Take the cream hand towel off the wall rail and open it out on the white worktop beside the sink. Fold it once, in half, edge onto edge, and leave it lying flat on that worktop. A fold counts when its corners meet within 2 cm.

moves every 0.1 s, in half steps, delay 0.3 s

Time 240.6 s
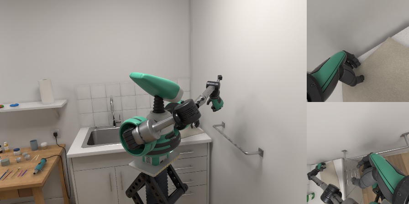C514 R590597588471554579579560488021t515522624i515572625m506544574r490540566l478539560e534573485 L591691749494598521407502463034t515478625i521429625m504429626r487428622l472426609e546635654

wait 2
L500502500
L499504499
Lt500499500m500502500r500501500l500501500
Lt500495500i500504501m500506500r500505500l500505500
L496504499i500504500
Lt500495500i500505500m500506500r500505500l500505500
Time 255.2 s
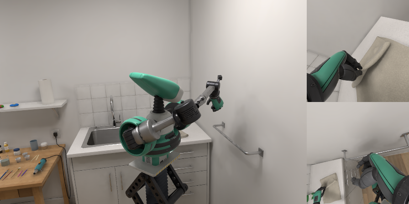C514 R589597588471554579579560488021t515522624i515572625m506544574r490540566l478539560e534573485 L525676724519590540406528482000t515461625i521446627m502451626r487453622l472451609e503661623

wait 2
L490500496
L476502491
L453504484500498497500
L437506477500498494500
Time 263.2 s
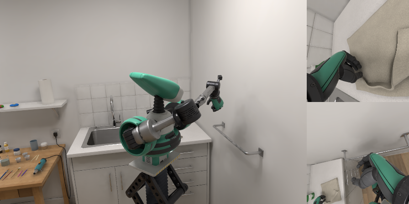C514 R590597588471554579579560488021t515522624i515572625m506544574r490540566l478539560e534573485 L492688734468594513425483436010t515466624i521441626m504440625r487440622l472438609e499650632

L452496499
L455490499
L465470500
L476452500e493482507
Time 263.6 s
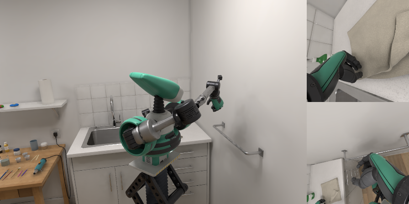C514 R590597588471554579579560488021t515522624i515572625m506544574r490540566l478539560e534573485 L482688734468594513425483436010t515466624i521441626m504440625r487440622l472438609e497646633

L487448499
L493458499
L494476500
hold
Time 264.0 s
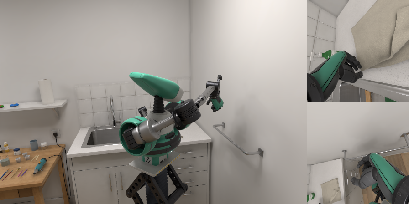C514 R589597588471554579579560488021t515522624i515572625m506544574r490540566l478539560e534573485 L474681733468594514425484436010t515466624i521441626m504440625r487440622l472438609e494642635

hold
hold
hold
L521500489496498499500
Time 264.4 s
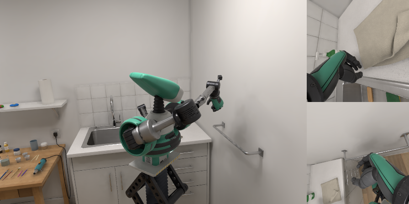C514 R590597588471554579579560488021t515522624i515572625m506544574r490540566l478539560e534573485 L473677733468594514425484436010t515466624i521441626m504440625r487440622l472438609e494640636

L543500474491498498500
L563500460489500498500
L577500454486500495500
L584500450484500494500
L585500448481498494500e516536482
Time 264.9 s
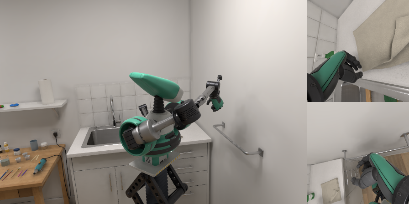C514 R589597588471554579579560488021t515522624i515572625m506544574r490540566l478539560e534573485 L476677732468594512425483436010t515466624i521441626m504440625r487440622l472438609e494642634

L585500448481498494500
L588500448483500492500
L585500448483500492500
L583502448481498494500
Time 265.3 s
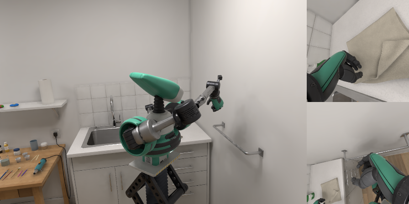C514 R590597588471554579579560488021t515522624i515572625m506544574r490540566l478539560e534574485 L494677720472596501425478438010t515466624i521441626m504440625r487440622l472438609e495650628

L573508456483498495500
L558518463487500496500e525524490
L534534477493500496500
L511546488
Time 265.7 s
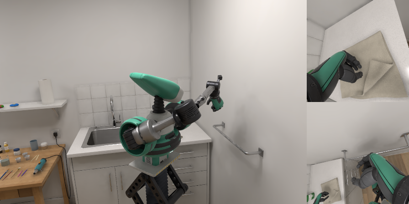C514 R590597588471554579579560488021t515522624i515572625m506544574r490540566l478539560e534574485 L510677711475596491424475440010t515466624i521441626m504440625r487440622l472438609e499656625

L491540483
L481524477
L473510467e499518469
L471502463e509522470
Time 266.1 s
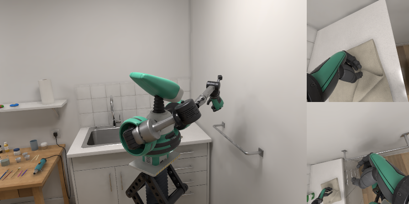C514 R590597588471554579579560488021t515522624i515572625m506544574r490540566l478539560e534573485 L520684704478596483424472441010t515466624i521441626m504440625r487440622l472438609e502661622

L469500460e514524470
L469498460e514522472
L467500462e516520474
L467500462e519520477
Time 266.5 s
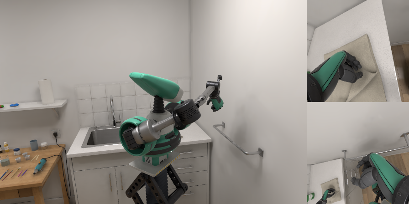C514 R589597588471554579579560488021t515522624i515572625m506544574r490540566l478539560e534573485 L515688697478596483424472441010t515466624i521441626m504440625r487440622l472438609e502665616

L467498462e519518479
L470498462e519516479
L470498462e513514480
L470500462e495506473
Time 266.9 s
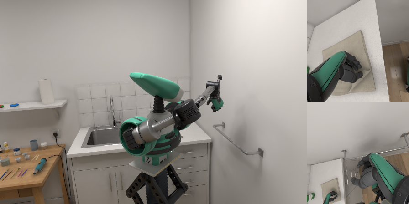C514 R590597588471554579579560488021t515522624i515572625m506544574r490540566l478539560e534573485 L508688689478596483424473441010t515466624i521441626m504440625r487440622l472438609e506669610

L470492465e473496470
L473480470e463488475
L481460480e461482489
L488444486e462478503
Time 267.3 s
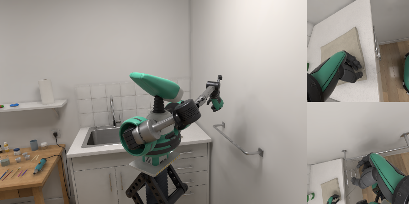C514 R590597588471554579579560488021t515522624i515572625m506544574r490540566l478539560e534574485 L501688681478596483424472441010t515466624i521441626m504440625r487440622l472438609e508672605

L493444493e468476508
L496458496e478482509
L499478499e486488506
hold
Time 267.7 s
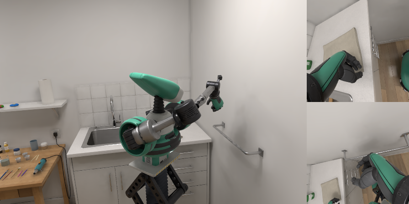C514 R589597588471554579579560488021t515522624i515572625m506544574r490540566l478539560e534574485 L497682676478596484424472441010t515466624i521441626m504440625r487440622l472438609e500669602

L500498500
hold
L501502501
L509512505e514508505
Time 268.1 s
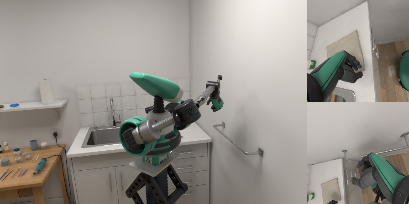C514 R590597588471554579579560488021t515522624i515572625m506544574r490540566l478539560e534573485 L497674676478596483424472441010t515466624i521441626m504440625r487440622l472438609e497666603

L517524511e530518509
L525538514e544524508
L526548513e548526504
L514546505e534520493
L498540493
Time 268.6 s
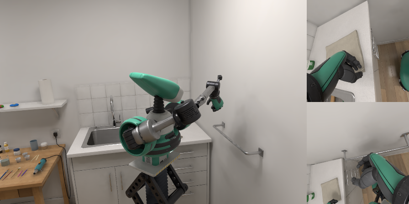C514 R589597588471554579579560488021t515522624i515572625m506544574r490540566l478539560e534573485 L498676676478596483424472441010t515466624i521441626m504440625r487440622l472438609e500668604

L488526484
L484512479e486498474
L484504482e481494477
L488502486e485496484
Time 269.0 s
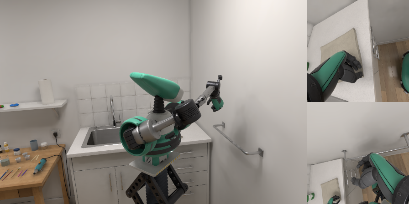C514 R590597588471554579579560488021t515522624i515572625m506544574r490540566l478539560e534574485 L501685678478596483424472441010t515466624i521441626m504440625r487440622l472438609e506672602

Le494498492
hold
L500500500
hold
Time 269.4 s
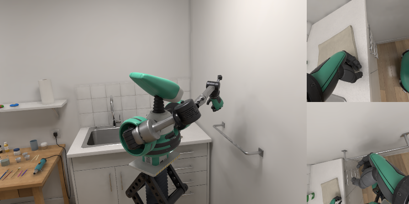C514 R589597588471554579579560488021t515522624i515572625m506544574r490540566l478539560e534573485 L498688674478596483424472441010t515466624i521441626m504440625r487440622l472438609e504672598

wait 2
L499500499
L496500496
L495502493
L494502492e493496490
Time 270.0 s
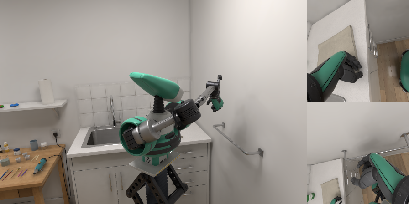C514 R590597588471554579579560488021t515522624i515572625m506544574r490540566l478539560e534573485 L498688674478596483424472441010t515466624i521441626m504440625r487440622l472438609e503672597

L494502495e491496492
L497502497
L499504499
L500504500
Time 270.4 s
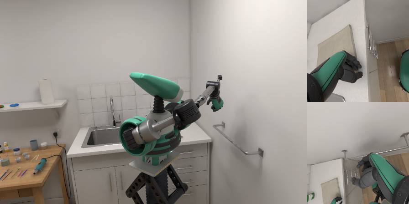C514 R590597588471554579579560488021t515522624i515572625m506544574r490540566l478539560e534573485 L497689673478596483424472441010t515466624i521441626m504440625r487440622l472438609e503671596

L500504500
L500504497
L500504497
L499504499
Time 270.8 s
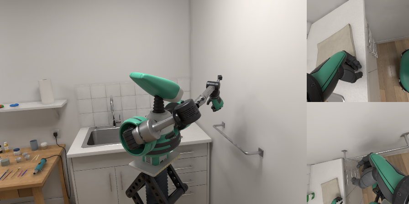C514 R590597588471554579579560488021t515522624i515572625m506544574r490540566l478539560e534573485 L496690673478596483424472441010t515466624i521441626m504440625r487440622l472438609e502671595

L500502500
L500500500
hold
hold
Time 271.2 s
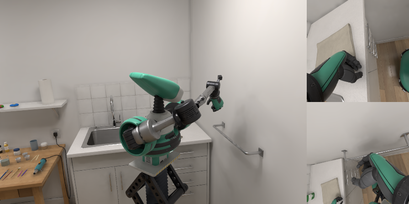C514 R590597588471554579579560488021t515522624i515572625m506544574r490540566l478539560e534573485 L496690672478596483424472441010t515466624i521441626m504441625r487440622l472438609e502671594

Lm500499501
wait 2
L500494500
L500468500m499498500
L499442499e474482517
L497432500m500499500e465476520
L497440500m501501500e471478520
L499464501e485486513
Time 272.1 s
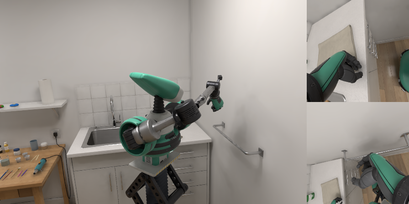C514 R590597588471554579579560488021t515522624i515572625m506544574r490540566l478539560e534573485 L496686672478596483424472441011t515466625i521441626m504440626r487440622l472438609e502671595

Lm500501500
hold
hold
hold
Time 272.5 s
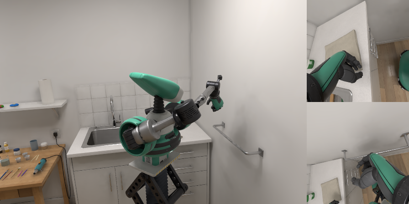C514 R589597588471554579579560488021t515522624i515572625m506544574r490540566l478539560e534573485 L496676672478596483424472441010t515466625i521441626m504440625r487440622l472438609e496667599

hold
L494492503t500505500i500495500m500495500r500495500l500495500
L489482512t500511500i500489500m500490500r500490500l500491500
L480468522t500515500i500485500m500485500r500487500l500486500
L473456529t500517500i500483500m500484500r500483500l500487500e468466535
L467448533t500514500i500487500m500487500l500487500e459454536
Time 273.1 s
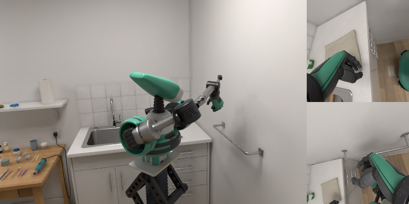C514 R590597588471554579579560488021t515522624i515572625m506544574r490540566l478539560e534573485 L496675673478596483424472441012t515467625i521440626m504439625r487439622l472437609e496666599

L465446536r500491500l500491500e461450537
L465446536500500500500e465448538
L465446536e469446537
L468446535m500499500e473446535
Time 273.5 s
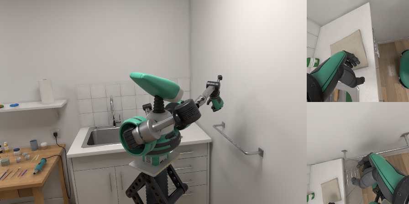C514 R590597588471554579579560488021t515522624i515572625m506544574r490540566l478539560e534574485 L491667678478596483424472441050t515486625i521420626m504421626r487420622l472420610e490660606

L470450532e479450532
L476464524e486464525
L485476516e492476515
L493488507
